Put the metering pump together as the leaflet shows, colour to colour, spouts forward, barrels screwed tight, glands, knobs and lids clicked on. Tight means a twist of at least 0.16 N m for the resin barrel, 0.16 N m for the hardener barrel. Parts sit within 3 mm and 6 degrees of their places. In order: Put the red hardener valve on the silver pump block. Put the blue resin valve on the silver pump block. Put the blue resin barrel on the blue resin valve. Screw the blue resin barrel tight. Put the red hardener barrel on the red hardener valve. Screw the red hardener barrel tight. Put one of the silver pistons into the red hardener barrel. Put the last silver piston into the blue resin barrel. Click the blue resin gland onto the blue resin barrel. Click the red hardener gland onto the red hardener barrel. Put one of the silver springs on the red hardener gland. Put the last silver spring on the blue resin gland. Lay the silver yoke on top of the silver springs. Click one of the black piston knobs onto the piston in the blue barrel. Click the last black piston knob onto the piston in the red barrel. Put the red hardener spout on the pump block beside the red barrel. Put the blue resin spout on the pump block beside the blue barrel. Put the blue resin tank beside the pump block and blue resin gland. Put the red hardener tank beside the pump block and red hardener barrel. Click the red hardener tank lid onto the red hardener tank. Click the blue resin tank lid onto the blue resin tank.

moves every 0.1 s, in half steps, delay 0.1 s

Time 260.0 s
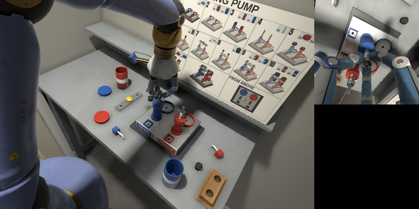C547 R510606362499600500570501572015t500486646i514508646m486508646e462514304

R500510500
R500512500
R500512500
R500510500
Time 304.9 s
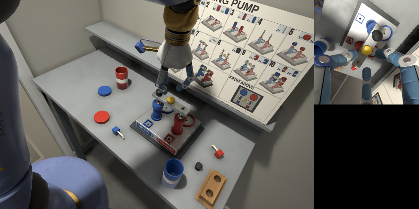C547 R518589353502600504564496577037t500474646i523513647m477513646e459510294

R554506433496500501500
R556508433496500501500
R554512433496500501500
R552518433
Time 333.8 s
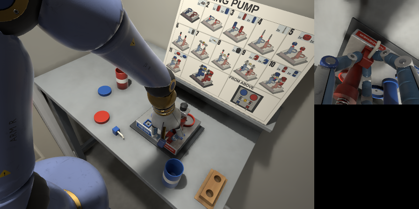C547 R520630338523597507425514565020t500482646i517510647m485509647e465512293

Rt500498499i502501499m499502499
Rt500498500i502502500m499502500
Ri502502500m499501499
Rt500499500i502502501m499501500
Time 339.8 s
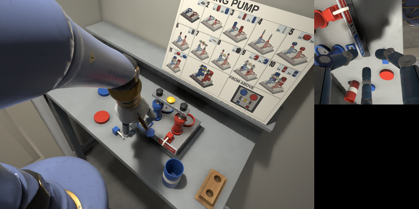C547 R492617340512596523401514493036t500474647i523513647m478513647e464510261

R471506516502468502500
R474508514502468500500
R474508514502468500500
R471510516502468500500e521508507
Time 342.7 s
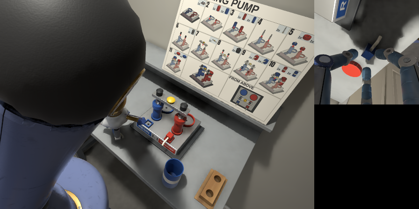C547 R472638350492596526432514428036t500474647i523513647m478513647e485518279

R500510500
R502512500
R500510500
R500508500
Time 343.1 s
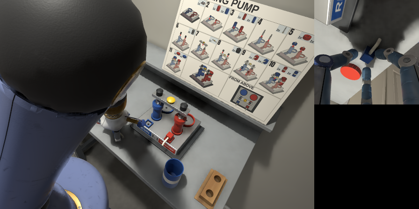C547 R472640351492596527432514428036t500474647i523513647m478513647e485518282

R500508500
R500508500
R500506500
hold
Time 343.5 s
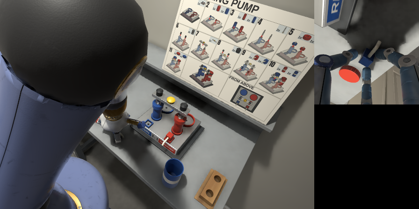C547 R472642351492596527432514428036t500474647i523513647m478513647e485518284

hold
hold
Rt500506500i495497500m504498500
hold
Rt500506500m504498500
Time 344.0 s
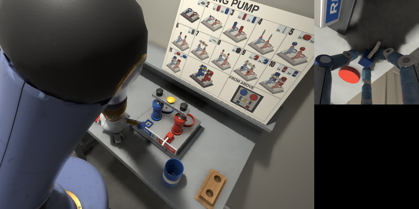C547 R472643351492596527432514428032t500476647i521512647m479512647e485519284

Rt500506500i495497500m504497500
Rt500506500i495497500m504497500
Rt500506500i495497500m504497500
Rt500503498i497498498m503498498
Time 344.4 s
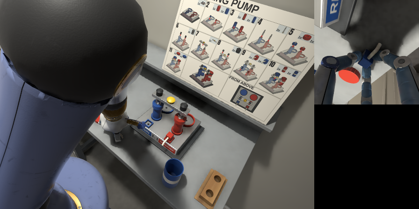C547 R472643351492596527432514428022t500482648i516510647m482510647e485519284

R500502500t500506496i492495495m508496495
Rt500510495i488493493m513493493
Rt500510495i487493493
Ri488494494
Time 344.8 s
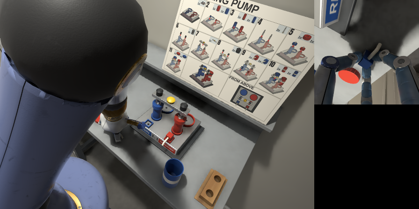C547 R472643351492596527432514428020t500484646i515509646m483509646e485519284

hold
hold
R500498500
R500494500
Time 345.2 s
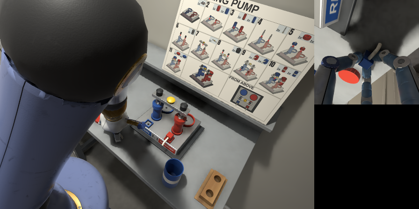C547 R472643351492596527432514428019t500484646i515509646m484510646e485519284

R500490500
R500488500
R500484500
R500480500
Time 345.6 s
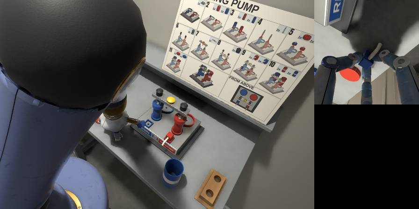C547 R472641351492596527432515428019t500484646i515509646m484510646e485518282

R498478500500510500500
R498476500500522500500
R498474502500528500500
R500474500500532500500
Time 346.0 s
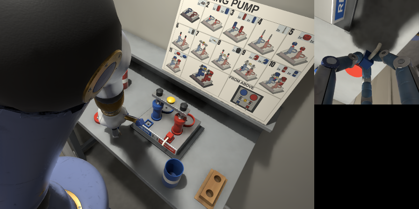C547 R472636351496596527425515436019t500484646i515509646m484510646e481516279

R500474500500534500500
R502474498500532500500
R506476499500532502500i487494493
R510478497500532502500e452486495
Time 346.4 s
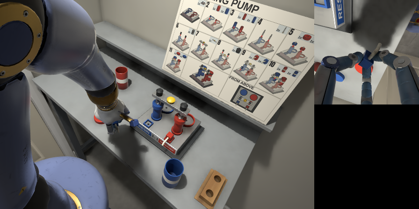C547 R472630350502596528411515456019t500484646i515509646m484510646e470511277

R512480498500534500500
R515482496500534500500
R519484495500532500500
R523488495500532500500
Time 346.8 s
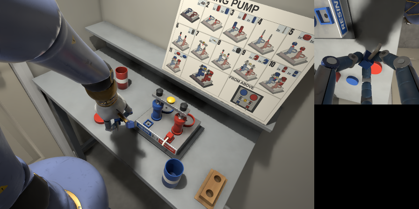C547 R475626350509596526403514479019t500484646i515509646m483509646e460508277

R523490495500532500500
R523492495498532500500
R523492495498534500500
R523494495500534500500
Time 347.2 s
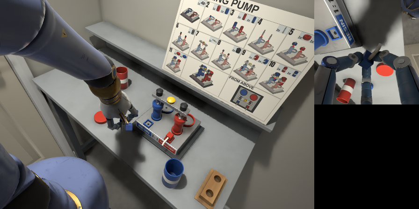C547 R481624348514596523401514503019t500484646i515509646m483509646e455508277

R525494495500532500500
R525494495500532500500
R523496497500534498500t500508497m513495494
R524498499498534498500
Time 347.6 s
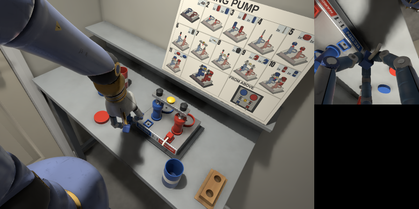C547 R486623347519596519405514528019t500485646i515509646m483509646e450507280

R526500502498532500500
R523504505500532500500
R526506504500532500500
R523506505500530500500
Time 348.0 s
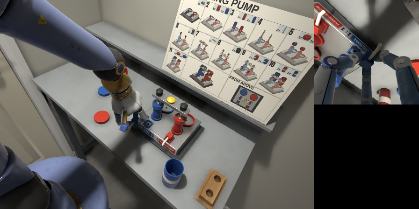C547 R491623348524596513415514550019t500485646i515509646m484509646e439508291

R521506509500520500500
R521510509500510500500
R523512511
R520512513
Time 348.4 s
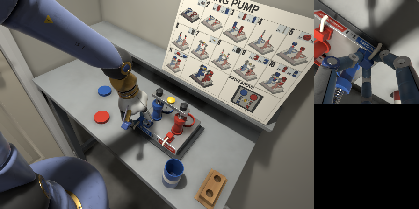C547 R496625349525596509422514561019t500485646i515509646m484509646e435511301

R519510511
R515510508
R513508508
R509506505
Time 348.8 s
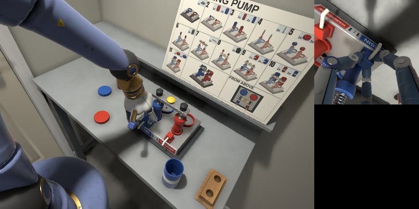C547 R500628352525596509422514561019t500485646i515509646m484509646e437513307

R508504503
hold
R502500502
Rt500507497i486495493m514496494
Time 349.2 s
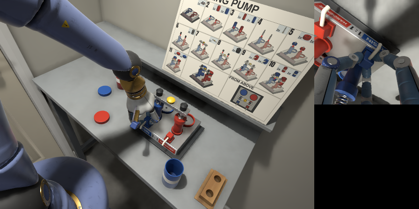C547 R501628353525596509422514561019t500485646i515509646m484509646e438514309

R500500500
hold
hold
R502500500500502500500
R506500501500504500500
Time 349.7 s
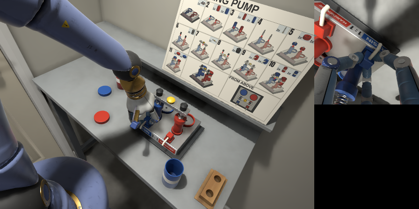C547 R501629353525596509422514561019t500485646i515510646m484510646e438514309

hold
R502500500500502500500
hold
R500502500
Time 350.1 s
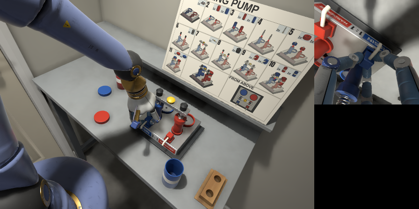C547 R502629353525596509423514562019t500485646i515510646m484510646e438514310

hold
R500502500
hold
R500502500
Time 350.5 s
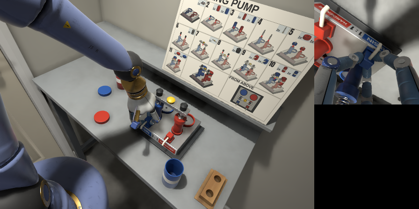C547 R502629353525596509423514562019t500485646i515510646m484510646e438515310

hold
R500502498
hold
R500502500
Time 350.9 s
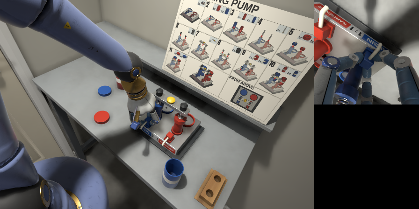C547 R502630353525596509423514562019t500485646i515510646m484510646e438515310

R500502500
R500502500
R500502500
R500504500
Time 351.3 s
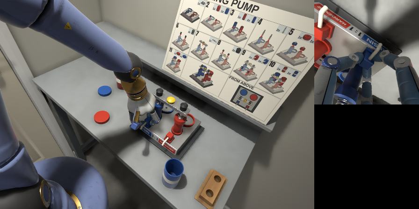C547 R502630353525596509423514562019t500485646i515510646m484510646e438515311

R500500500
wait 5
Rt500504498i489496495m511497495
Rt500501500i496499499m504499499
Rt500499500i501500500m499500500
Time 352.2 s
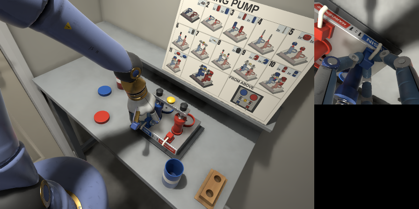C547 R502630353525596509423514562019t500485646i515510646m484510646e438515311

Rt500499500i501501500m499501500
Rt500498500i502501500m499501500
Rt500498500i503502500m499502500
Rt500497499i504502500m498502499
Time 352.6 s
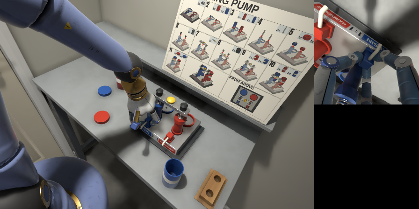C547 R502630353525596509423514562022t500483646i516510646m481511646e438515311

Ri504503500
Rt500499500
Ri503502501m501500500
Rt500497501i500500501m501499501
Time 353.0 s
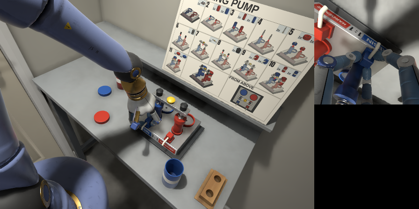C547 R502630353525596509423514562028t500481646i519512645m480512646e438515311

Ri500499501
hold
hold
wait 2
R498498502
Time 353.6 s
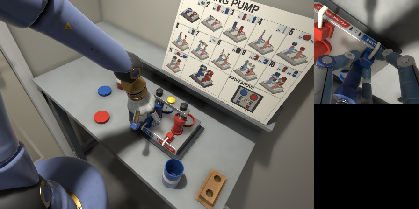C547 R502630353525596509423514562030t500478647i520512647m481512647e438515311

hold
hold
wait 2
R500496500
R500494500
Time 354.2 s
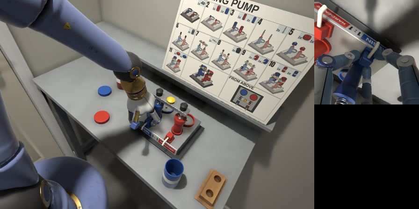C547 R502630353525596509423514562030t500478647i520512647m481512647e438515311

R498492500
R498492500
R496490499
R496490497
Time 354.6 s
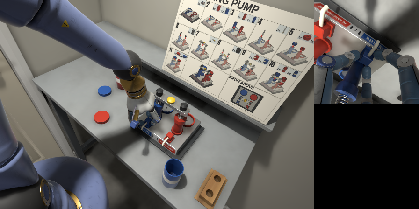C547 R501628353525596509423514562030t500478647i520512647m481512647e437514309

R495490495
R495490495
R495490495
R495492495
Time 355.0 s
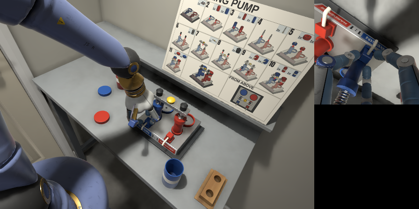C547 R500626352525596509423514562030t500478647i520512647m481512647e436513307

R497492494
R497492494
R495492493
R495492493
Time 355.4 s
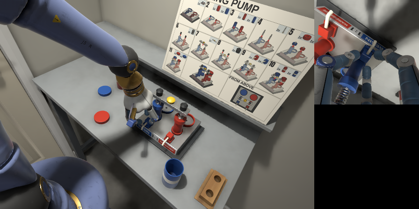C547 R499624351525596509423514562030t500478647i520512647m481512647e436512304

R495492493
R497492494
R497494495
hold
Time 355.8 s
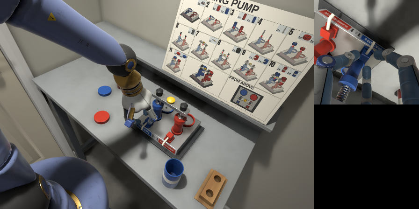C547 R498623350525596509423514563030t500478647i520512647m481512647e436511301

hold
R500496498t500499500i501500500m499500500
R501494496t500493500i506503500m494503500
R501488490t500488500i510506500m489506500
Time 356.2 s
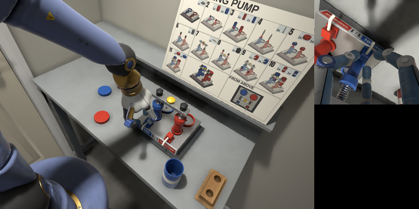C547 R498622349525596509423514562030t500478647i520512647m481512647e436511300

R502484486500502502500t500483500i514508500m485508500
R503478480499512504500t500487500i512507500m488507500
R501474478501522504500t500492500
R502470474501526506500
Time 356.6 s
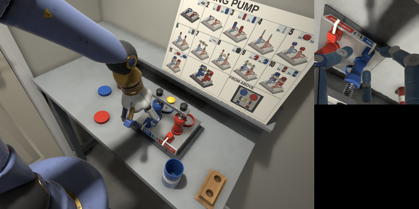C547 R499619346524597508425513565060t500461647i532519647m467519647e437510295

R504468470501528508500
R508470469501530506500
R509472465501532506500
R511476463501530508500
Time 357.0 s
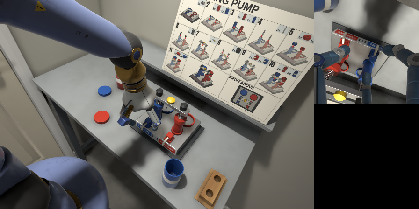C547 R500613340521598505440509579067t500459647i536521647m464521647e436508289

R517482464501530508500
R521488463501530506500
R524490461499530506500
R525494463499530508500
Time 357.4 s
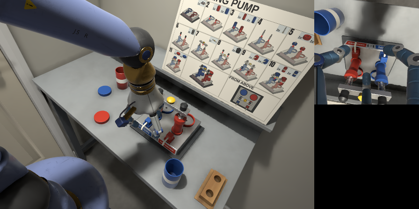C547 R503608332516599502459505591067t500459647i536521647m464521647e434508289

R527496463501530508500
R527496463501530506500
R525496463501530506500
R527496463501530506500
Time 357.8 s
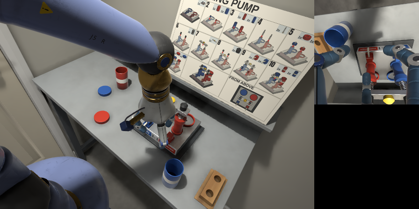C547 R508607324511599500480502598067t500459647i536521647m464521647e439508288

R528498461501528506500
R526502461501528506500
R525506463501530506500
R527512467501530508500
